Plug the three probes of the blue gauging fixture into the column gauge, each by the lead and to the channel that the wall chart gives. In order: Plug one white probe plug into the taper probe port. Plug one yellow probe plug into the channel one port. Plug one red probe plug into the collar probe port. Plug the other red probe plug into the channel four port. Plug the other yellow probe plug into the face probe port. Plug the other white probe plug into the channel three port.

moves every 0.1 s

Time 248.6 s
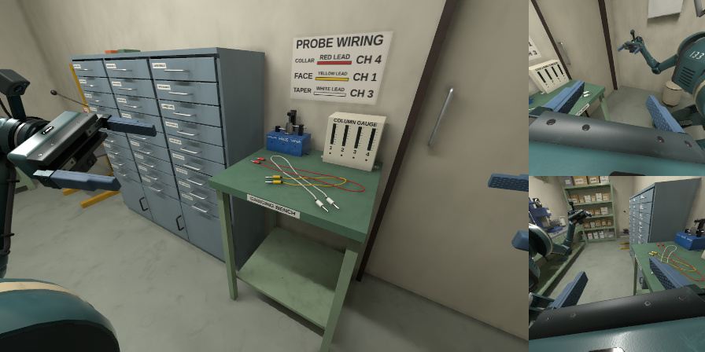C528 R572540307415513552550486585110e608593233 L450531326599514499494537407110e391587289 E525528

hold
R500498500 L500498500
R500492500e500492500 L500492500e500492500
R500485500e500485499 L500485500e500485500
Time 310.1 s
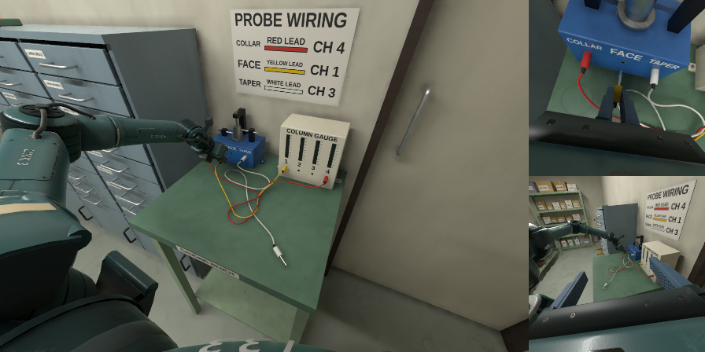C538 R579536301421513559558486580110e608590224 L458612416523581554590503457013e409540328 E530538

hold
L502500504
L504500509
L504501511
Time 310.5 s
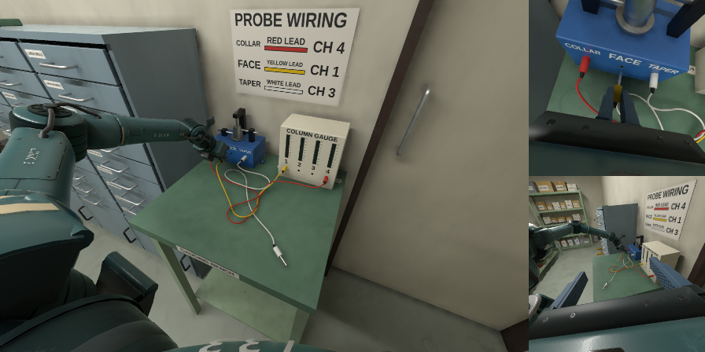C538 R579536301420513559558486580110e608590224 L460612419523581554590502457013e410540329 E530538

L504501510
L505500511500501500500
L506500513
L506500515
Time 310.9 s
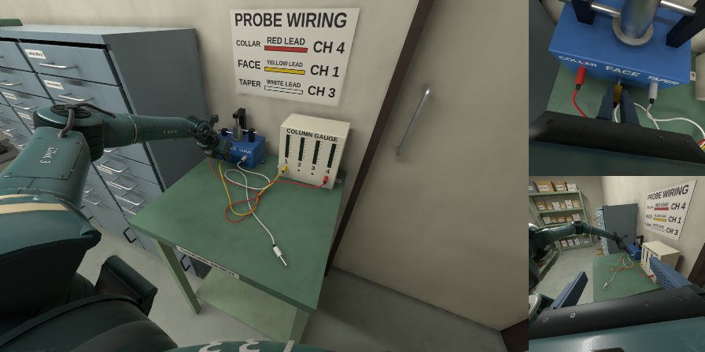C538 R579536301421513559558486580110e608590224 L461612423524581553590502456013e416541332 E530538

L506500515
L506499515
L506499516501499500500
hold
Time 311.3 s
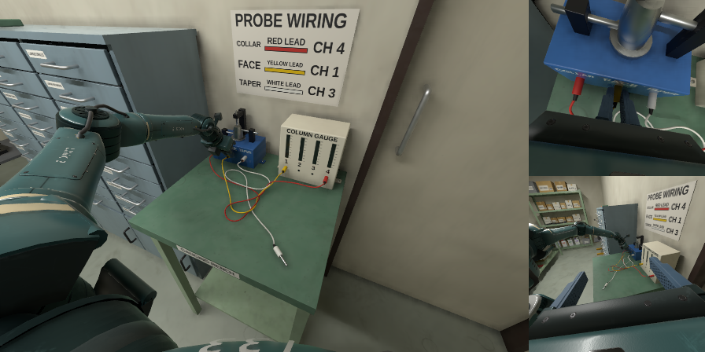C538 R579536301421513559558486580110e608590224 L463613428523582552590502456013e421543335 E530538

hold
L500499504
L499499500
L499499499
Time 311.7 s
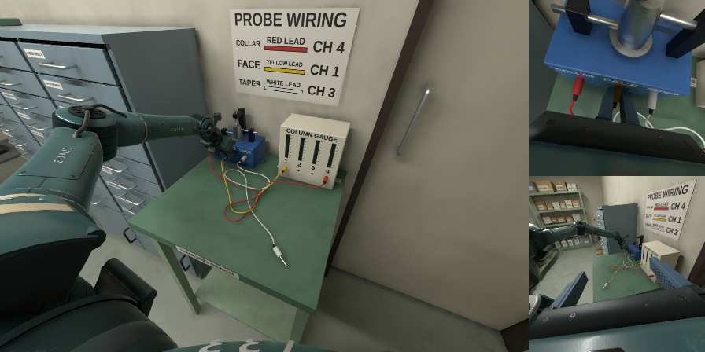C538 R579537301420513559558486580110e608590224 L463613427523582553590503457013e420542334 E530538

hold
hold
L499498500501500500514
hold
L499499499
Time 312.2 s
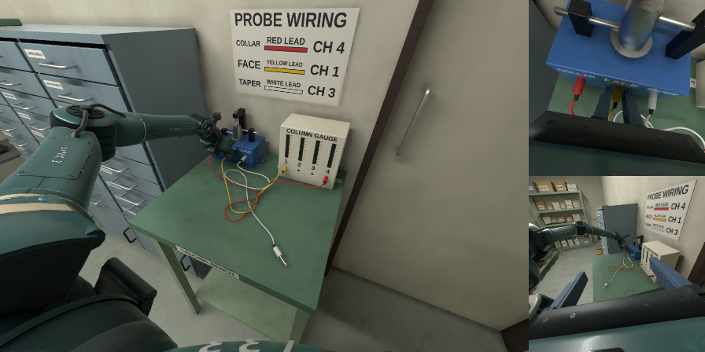C538 R579536301420513559558486580110e608590224 L463612427523581554590503457025e420542334 E530538

L500501499
hold
hold
L502496498500503500500
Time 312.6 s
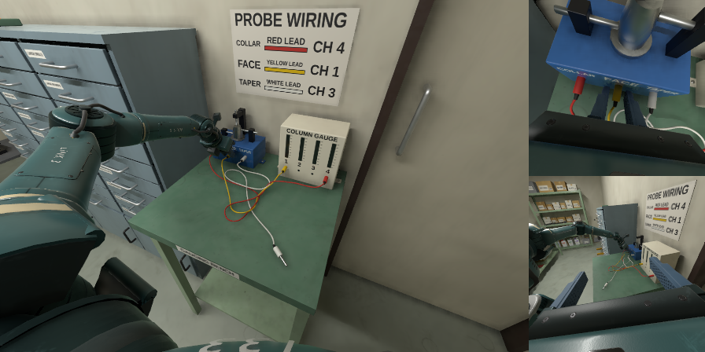C538 R579536301420513559558486580110e608590224 L463612427523581554590503457027e419542334 E530538

L505490494500507500500
L509484489500512500500
L512481484500516499500
L515482480500518499500
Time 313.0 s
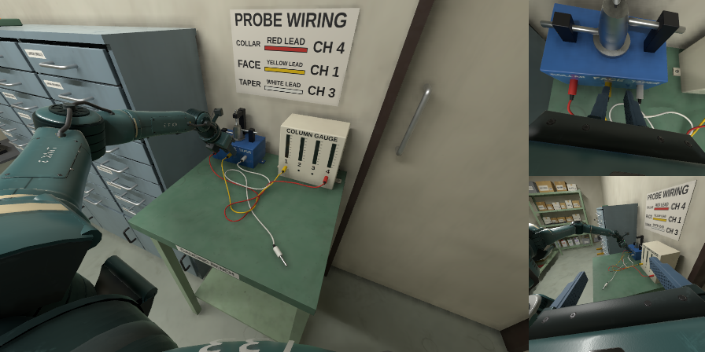C538 R579536301420513559558486580110e608590224 L466606423532581549582503443027e415541332 E530538

L517485476500519500500
L519489474500519500500
L519491473500519499500
L519493470500519499500
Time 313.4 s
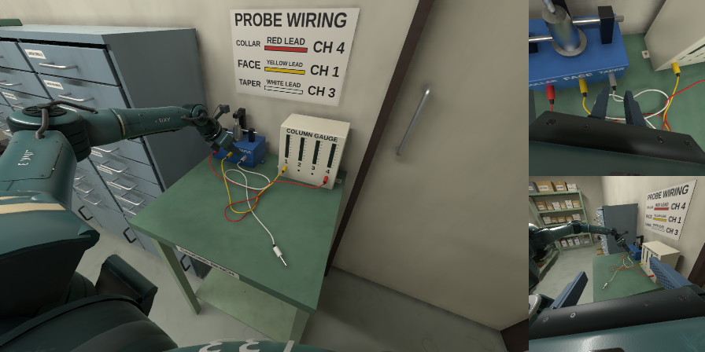C538 R579536301420513559558486580110e608590224 L474600412545580539562503422027e410540329 E530538

L518495469500519500500e493498495
L518496470500519500500e495496496
L518497470500520500500
L518499469499519500500
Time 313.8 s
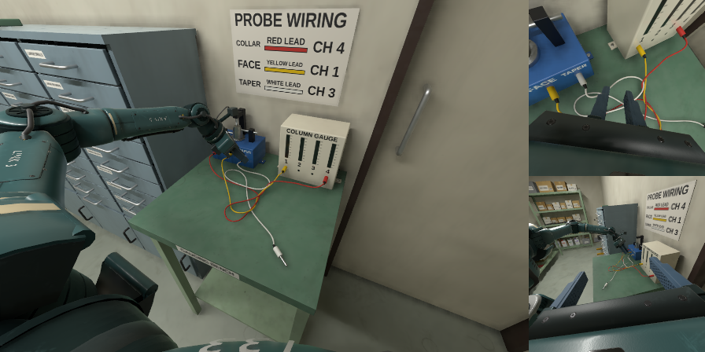C538 R579537301420513559558486580110e608590224 L482599398554580524537503407027e407540327 E530538

L517500468499519499500
L517501468500519499500
L515502469500519500500
L514502468499519500500
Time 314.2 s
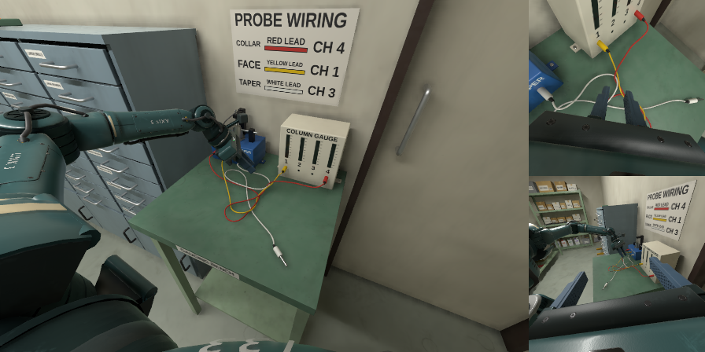C538 R579537301420513559558486580110e608590224 L490599385559580508509503400027e407541327 E530538

L514504466499519499500
L513505466500519499500
L512504467500519499500
L511504468499519500500
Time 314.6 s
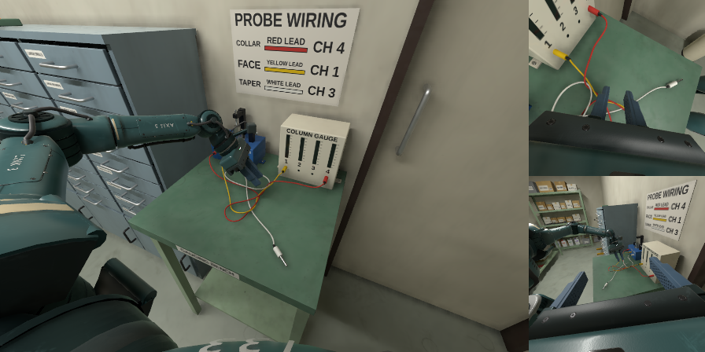C538 R579537301420513559558486580110e608590224 L495600372560580493484503401027e407542327 E530538

L511505467499519500500
L510505468500519500500
L509506469500519499500
L508506470499520499500e509500506
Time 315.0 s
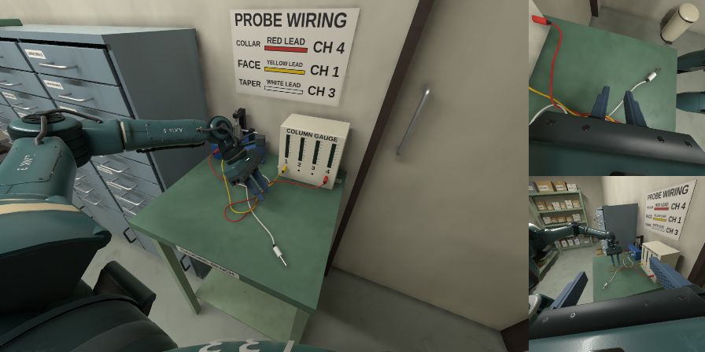C538 R579537301420513559558486580110e608590224 L500603356555579473452503412027e410543329 E530538

L506506472499519500500
L506507473500519500500
L505509473500519500500
L503510475499519500500
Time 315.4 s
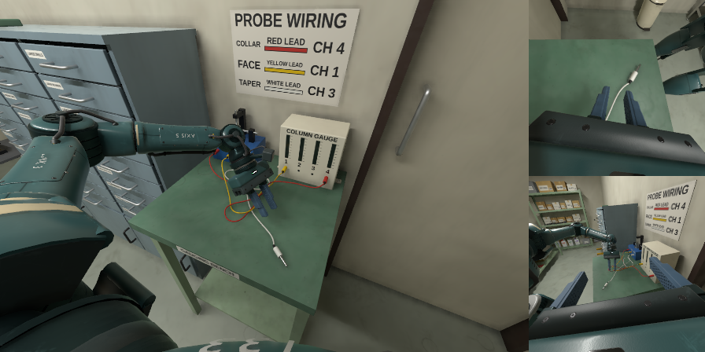C538 R579537301421513559558486580110e608590224 L503606346546579460432503427027e415544331 E530538

L502510477499519500500
L500509483500517500500
L499508487500514500500
L499506492500509500500
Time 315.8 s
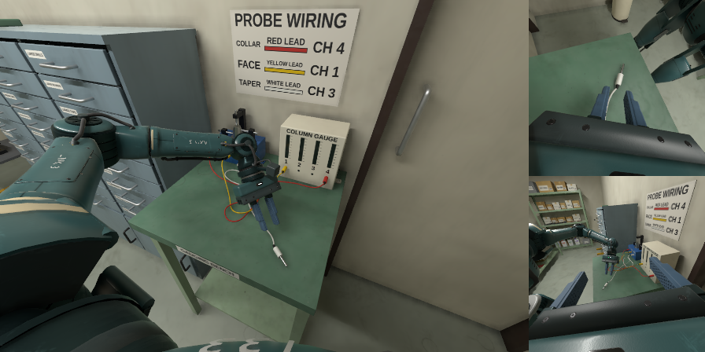C538 R579537301420513559558486580110e608590224 L503610337534579448415502448027e420546334 E530538

L499504495500506500500
hold
hold
hold
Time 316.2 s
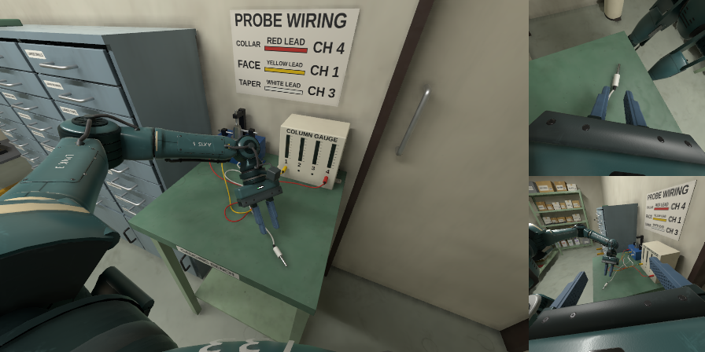C538 R579537301420513559558486580110e608590224 L503611335530579446411502454027e421547334 E530538

L503506495
L507513488500501500500
L510520483e508505503
L511523482500501500500e509507503
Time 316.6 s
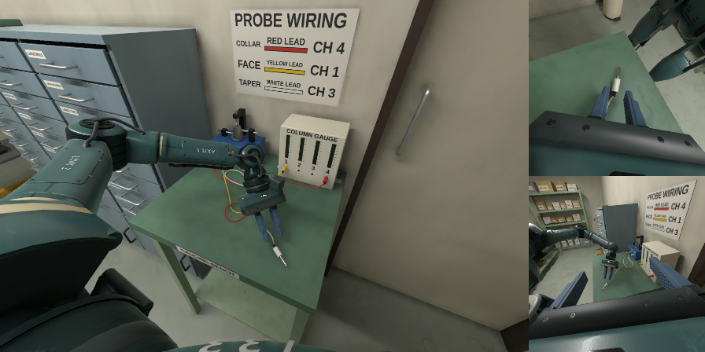C538 R579537301420513559558486580110e608590224 L506617330529579446411502455027e423548335 E530538

L508519486e507508502
L504514493500500500495e504505501
L501508498e503501501
L500504500
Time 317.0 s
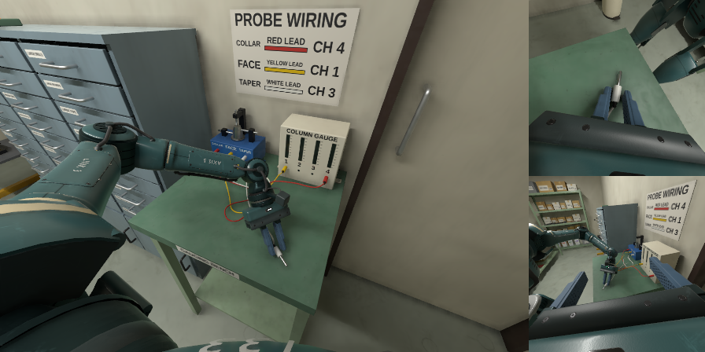C538 R579536301420513559558486580110e608590224 L508623326529579445410502456022e425551336 E530538

hold
L500501500
L500500500500500500478
hold
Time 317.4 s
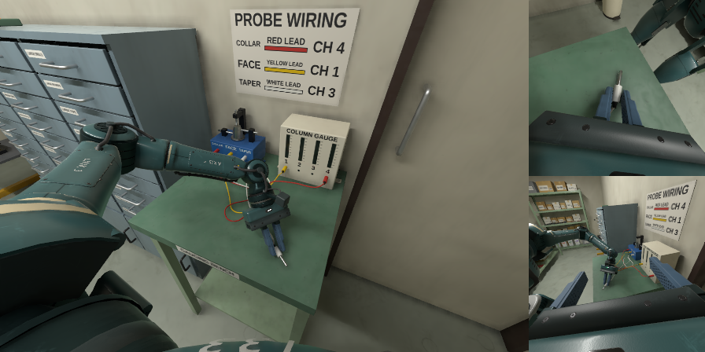C538 R579537301420513559558486580110e608590224 L508623326529579445410502456014e426551336 E530538

hold
hold
L500499500
L500493500
L501485501500499500500
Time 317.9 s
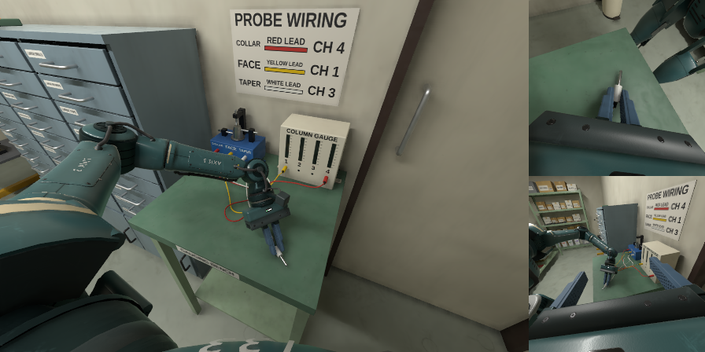C538 R579537301420513559558486580110e608590224 L508622326529579445410502456013e425550336 E530538

L504478505500494500500
L506476508500488500500
L507480509499486499500
L507485509499488499500
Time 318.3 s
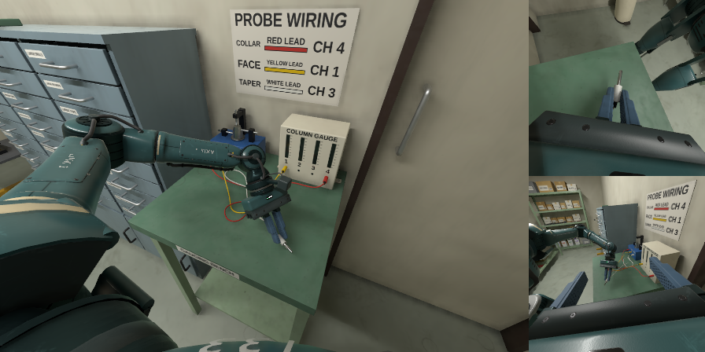C538 R579536301420513559558486580110e608590224 L510613329537578450418502443013e421547335 E530538

L505490507500491500500
L503494504500494500500
L502497502
hold
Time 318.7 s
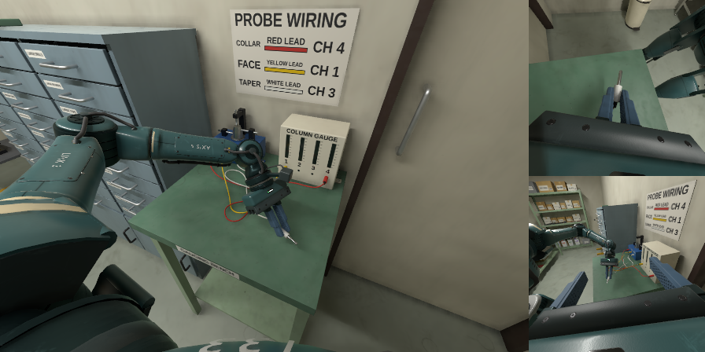C538 R579537301420513559558486580110e608590224 L511610331542578454424503435013e420546334 E530538

L500500500
hold
L500500500
L502498502500497500500
L505496506500493500500
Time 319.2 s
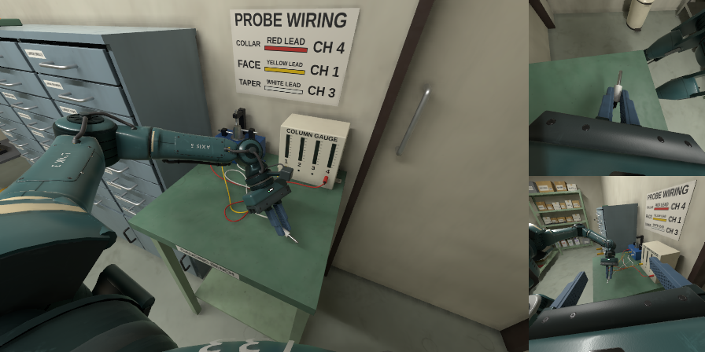C538 R579537301420513559558486580110e608590224 L512609332543578455426502433013e420546334 E530538

L509493511500488500500
L512492515501484500500
L513493516501482500500
L513494516500481500500
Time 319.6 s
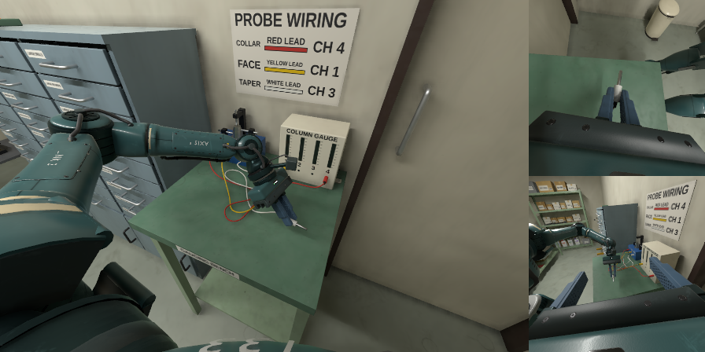C538 R579537301420513559558486580110e608590224 L517606338553578467444503417013e419544334 E530538

L512495516500480500500e500492501
L512496516500480500500
L511497515500481500500
L510498515500482500500
